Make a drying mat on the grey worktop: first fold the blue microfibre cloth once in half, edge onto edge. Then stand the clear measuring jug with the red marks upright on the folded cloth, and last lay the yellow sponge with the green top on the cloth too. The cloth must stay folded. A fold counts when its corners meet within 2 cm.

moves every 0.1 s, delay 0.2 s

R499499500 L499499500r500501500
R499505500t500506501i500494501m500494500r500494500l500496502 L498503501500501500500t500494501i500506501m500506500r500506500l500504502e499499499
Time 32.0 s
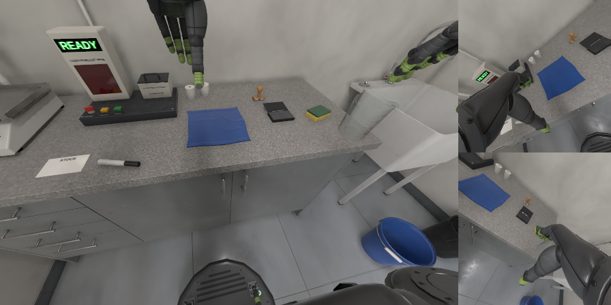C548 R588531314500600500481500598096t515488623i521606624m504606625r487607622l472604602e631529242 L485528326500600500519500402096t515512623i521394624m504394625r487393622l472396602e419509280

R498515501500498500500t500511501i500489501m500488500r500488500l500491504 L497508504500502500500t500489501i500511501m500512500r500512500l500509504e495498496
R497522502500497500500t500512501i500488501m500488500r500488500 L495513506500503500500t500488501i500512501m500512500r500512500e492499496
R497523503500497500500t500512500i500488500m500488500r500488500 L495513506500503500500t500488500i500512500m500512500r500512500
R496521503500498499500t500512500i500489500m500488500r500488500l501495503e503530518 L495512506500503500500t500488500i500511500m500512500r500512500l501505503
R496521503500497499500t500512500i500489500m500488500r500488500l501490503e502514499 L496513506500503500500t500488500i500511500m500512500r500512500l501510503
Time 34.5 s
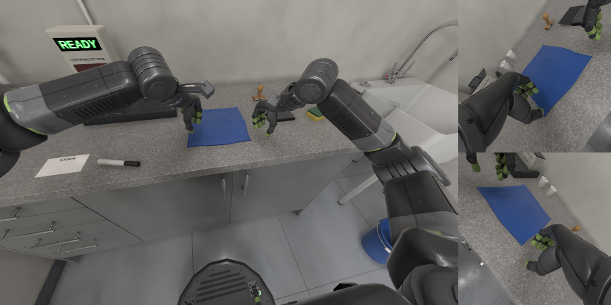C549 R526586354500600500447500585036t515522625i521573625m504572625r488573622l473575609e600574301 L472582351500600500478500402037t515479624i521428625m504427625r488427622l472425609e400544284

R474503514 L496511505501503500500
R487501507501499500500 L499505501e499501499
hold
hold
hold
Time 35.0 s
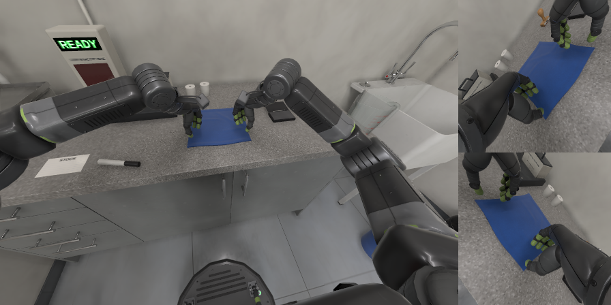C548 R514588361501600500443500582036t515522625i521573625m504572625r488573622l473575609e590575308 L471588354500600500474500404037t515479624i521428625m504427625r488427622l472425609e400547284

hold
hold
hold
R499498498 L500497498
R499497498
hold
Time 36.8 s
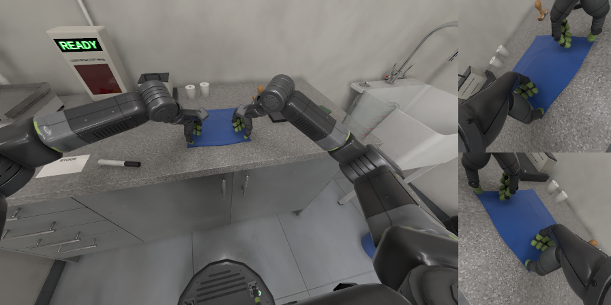C548 R514598362500600500443500582036t515522625i521573625m504572625r488573622l473575609e591580305 L469598354500600500474500404037t515479624i521428625m504427625r488427622l472425609e398553284

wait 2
Rt500499500m500501500
hold
Rt500503500i500498500m500498500r500497500l500498500 Lt500498500i500502500m500502500r500502500l500502500
Ri500499500m500499500r500494500l500494500 Lt501497500i500501500m500501500r500505500l500505500
Rt500511498i500495499m500498500 Lt501489498i500505499m500502499r500505500l500505500
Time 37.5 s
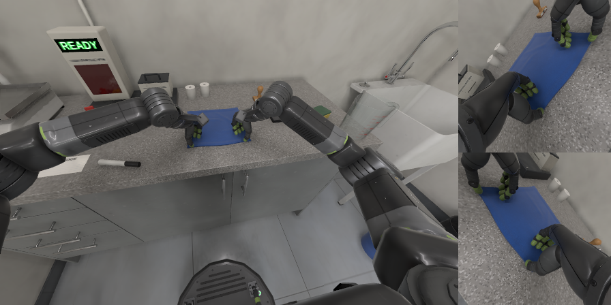C548 R514601362500600500443500582035t515522624i521572625m504572625r488572622l473575609e591581305 L469601354500600500474500404036t515479624i521428625m504427625r488428622l472425609e398554284

Rt501518495i500491498m500495499r500496500l500496500 L500500499t502482496i500509498m500504499r500504500l500504500
Rt502519495i500490498m500494499l500498500 Lt501482495i500510498m500505499
Rt501513496i500492499m500495499r500498500l500497500 Lt501488497i500508499m500505500r500502500l500503500
Ri500494499m500496499r500497500l500497500 Lt500493498i500506499m500504499r500503500l500503500
Rt500504499i500495499m500496499r500496500l500496500 Lt500496499i500505499m500504499r500504500l500504500
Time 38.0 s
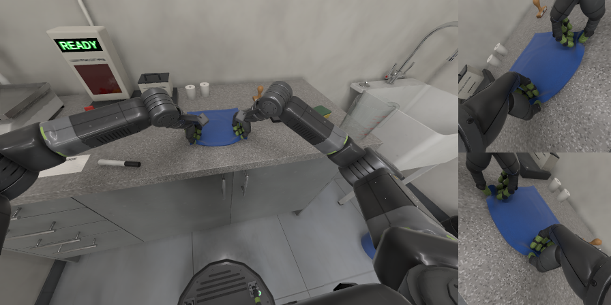C548 R514601362500600500443500582006t517543620i521562623m504566624r488566622l473568609e591581305 L469601354500600500474500404009t516459620i521438624m504433624r488433622l472431609e398554284

Rt500504499m500496499r500496500l500497500 Lt500496499i499505499m500504500r500504500l500504500
Ri499496499m500497500l500497500 Lt500496499i499505499r500503500
Rt500505499i499495499m500497500r500498500l500498500 Lt500495499i500506499m500503500r500503500l500503500
Ri500494499r500498500l500498500 Lt500494499m500503500
Rt500506499m500498500r500498500l500498500 Li500507498m500504499r500503500l500502500
Rt500506498i500493498m500497500r500498500l500498500 Lt500493498m500504499l500502500
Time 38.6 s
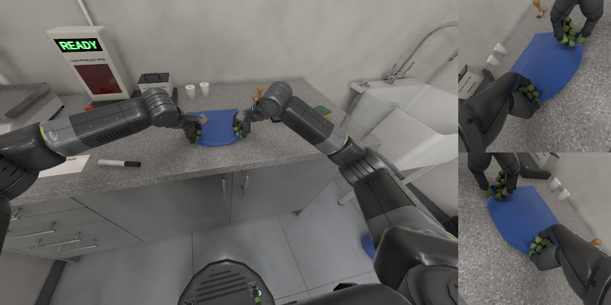C548 R514601362500600500443500582001t517544620i521561624m504560624r488560622l472562609e591581305 L469601354500600500474500404003t517457621i521440624m504438624r488440622l472438609e398554284

R500498500t500507498i499492498r500498500l500498500 L499499499t500492497i499508498m500505499r500502500l500503500
R499492502t500507497m500497499r500498500l500498500 L499492501r500502500
R498484505t500508497i500491497m500497499r500498500l500498500 L498484505i500509498
R497478511r500498500l500498500 L498477511t500491497i500509497m500504499r500502500l500501500e506487504
R496476516i500491497 L496476517i500509497m500505499l500501500e508487505
R496479519m500497499 L496479519t500490496i499509497e510490506
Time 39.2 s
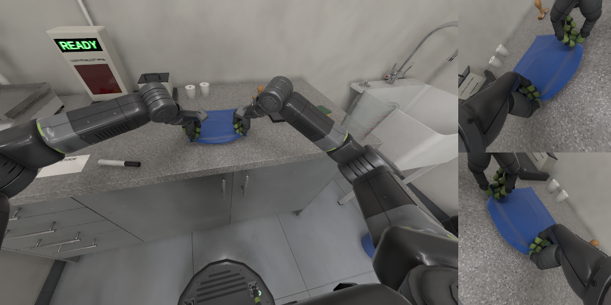C548 R514596364500600500443500582000t517544621i521560625m504558624r488557622l472559609e589578307 L469596357500600500474500404002t517457621i521441625m504440625r488443622l472441609e399552284

R496482519 L496483519t500489496i499510497r500501500l500502500e511492506
R498489512t500509496i499490497 L498489512m501505498r500501500e508496504
R499494504
Rr500499500 Li500511497m500506498r500502500
Rl500499500 Lt500488495i500511496m500506498
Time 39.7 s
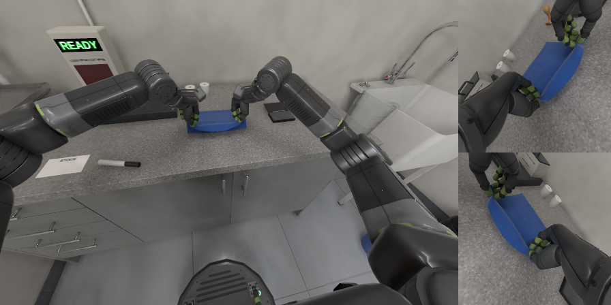C548 R512589372500600500443500582000t517544621i521560625m504558624r488556622l472558609e584574310 L468589364500600500473500404002t517457622i521441625m504440625r488445622l472444609e403548286

L499499499l501501500
Rm500497499 Li499511496
R499498501 L499499500
R498496508502500502500 L497495507503500499500
R497493516505500504500t501510496 L495492516506500498500
R495491526508500506500i500490497 L493489526509500497500
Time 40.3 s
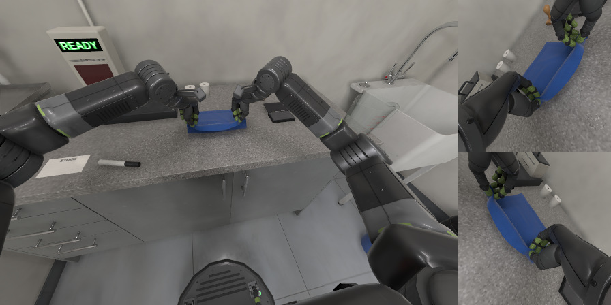C548 R512589373499600501443499582000t516544621i521560625m504557624r488555622l472557609e584574311 L467589365500600501474501404002t517458622i521441626m504441625r488447622l473445609e403549287

R494491533510499507500 L492489532511500497500
R493495536510499506500 L491493535511499497500
R494501534508500505500r500499500 L492500533510500498500
R494507530507500504500i499489496l500499500 L493508529508500498500e510509506
R495512526506500504500t500510496 L494513525506500498500
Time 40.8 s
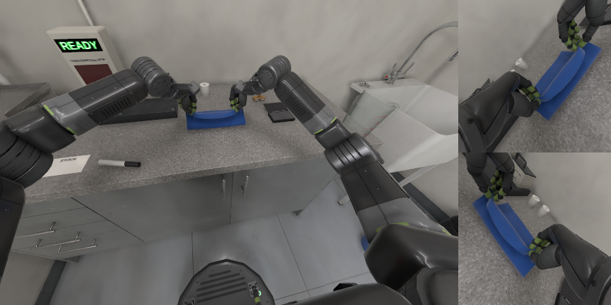C548 R509587389490598515443482580000t517544621i521560625m504557624r488555622l472557609e579575312 L464586381505598517474518405002t517457622i521441626m504441626r488447622l473445609e406552288

R496515520 L495517519505500499500
R497516515503501502500 L496518514
R497515511 L497517510503500500500
R498514508 L498515508
R499508504501500500500 L498509504
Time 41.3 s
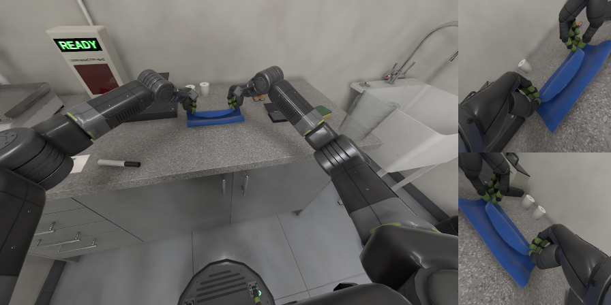C549 R507594400486597520445475579000t517545621i521560625m504557624r488554622l472556609e574578313 L462594391506597524474525407002t517457622i521441626m504440626r488447622l473445609e410557290

hold
hold
hold
hold
L500499499
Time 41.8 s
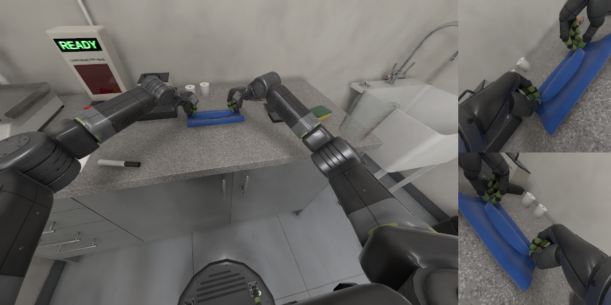C549 R507597401486597521445474579000t517545621i521560625m504558624r488554622l472556609e573579313 L462597393506597525475526407002t517457622i521441626m504440626r488447622l473445609e411558290

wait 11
L499498500
L499498502
Rt500505498i499492497m500498499r500502500l500502500 Lt500493498i500509497m500505498r500499500l500499500
Rt499495501i500498499m500502500r500506500l500506500 Lt499503501i500503499m500501499r500494500l499495500
Rt498485503i500504500m500507501r500508499l500509500 Lt498513503i500495500m500495500r500489500l500492500
Rt498484503i500505500m500507501r500508500l500508500 Lt498514502i500494499r500490500
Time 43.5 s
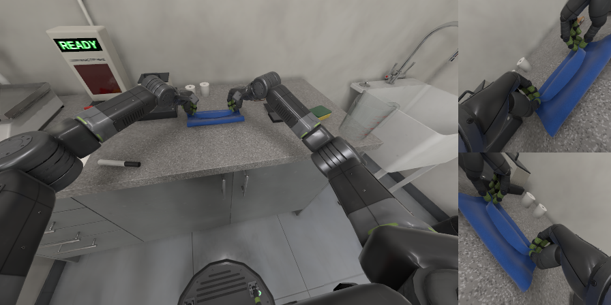C549 R507597401486597521445474579000t517544621i521560625m504558624r488555622l472557609e573579313 L462597394506597525474525407002t517457622i521441626m504440626r488446622l473444609e412558291

Rt499488502r500506500l500506500 Lt499512501i500494500m500495500l500493500
Rt500496501 Lt500505500
Lt500501500
Rt500498500i500502500m500503500r500503500l501503500 Lt500502500i500498500m500497500r500497500l500496500
Rt500495500i500505500m500505500r500505500l501505500 Lt500504500i500495500m500495500r500495500l500494500
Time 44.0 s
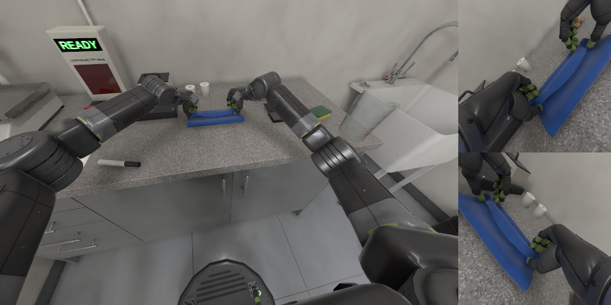C549 R507597401486597521445474579022t515528624i521565625m504565625r488565621l472567609e573579313 L461596394506597525475526407022t515472624i521435625m504435625r488435622l472433609e412558291

Lr500495500
hold
Rt500498500i500502500m500502500r500502500l500502500 Lt500502500i500498500m500498500r500498500l500498500
Rt500497500i500503500m500503500r500504500l500503500 Lt500504500i500497500m500497500r500497500l500497500
Lr500497500
Rr500502500l500502500
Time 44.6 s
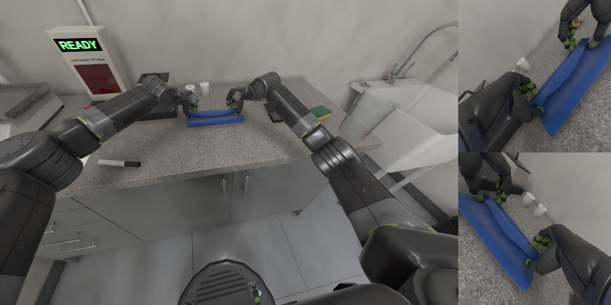C549 R507597401486597521445474579032t515523624i521571625m504570625r488571621l473573609e573579313 L461596394506597525475526407032t515477624i521429625m504429625r488429622l472427609e412558291

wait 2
R500499500 L500499499501500499500
R499498504502500502500 L499498503503500499500
R498497509505500504500 L498498507505500498500
R497495513507500505500 L497495511508500498500
R497492516509500506500e497500501 L496492514510500497500
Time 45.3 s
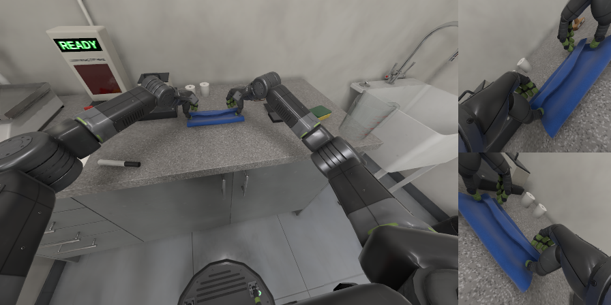C548 R507596402484596523445472579036t514521624i521573625m503573625r488574621l473575609e573579313 L461596395507596527475528407037t515480624i521427625m504427625r488426622l472425609e412559291

R498484515509500506500 L496484514510500497500
R499477513508500505500 L496478513510500498500
R498475510507500504500 L498476509508500498500
R498480507505500504500 L498481506506500498500
R499489503 L499488503
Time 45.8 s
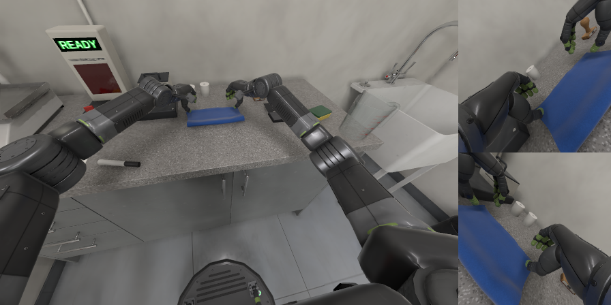C549 R506589410476590535448457574037t514521624i521573625m503573625r488574621l473575609e572577313 L460589402511590542476543413037t515480624i521427625m504427625r488426622l472425609e413560291

L500495501502500500500
L500498499e501497501
hold
hold
hold
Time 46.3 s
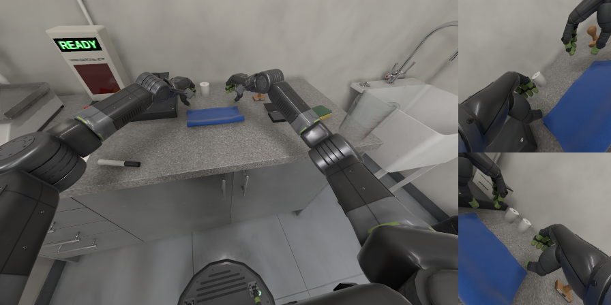C549 R505586412473588538449453573037t514521624i521573625m503573625r488574621l473575609e571577313 L460586404512588545477547415037t515480624i521427625m504427625r488426622l472425609e413558291

L500499498
R501498498t501497500i500502500m501503500r500502500l500502500 L500499497
R508495495500502500500t501496500i500503500m501504500r500503500l500503500 L498497490498499500500
R517490491500504500500m500503500 L495494480497498500500
R530484484500507500500 L491489467495497501500
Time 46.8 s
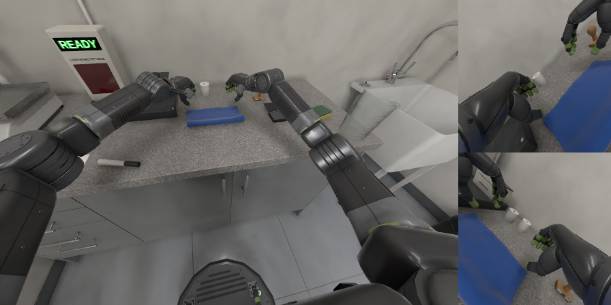C549 R506585411473588538450453573041t515519624i521575625m504575625r488575621l473577609e572577313 L460586403512589545477546414037t515480624i521427625m504427625r488426622l472425609e412558290

R539480479499509500500 L490486457493497501500
R545478477499511500500 L488484451491496502500e468485480
R546477477498511499500 L489484450491496502500e471483480
R547478477498510499500 L488485449490496502500
R546478478498510500500 L488486450490496501500
